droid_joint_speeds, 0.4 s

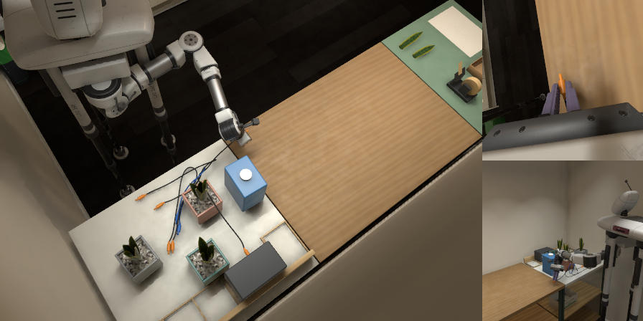R joints -117 94 98 116 112 101 -106, 393 461 54, -33 38 -87, 92 33 -20, 12. Torso joints 660. Base. Camera 1112 162 1465, -39 16 -91, 31 95 4

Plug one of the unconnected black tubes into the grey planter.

[0.06, 0.32, -0.15, 0.16, -0.37, -0.11, 0.36, 1.00, 0.001, 0.000, 0.000, 0.000]
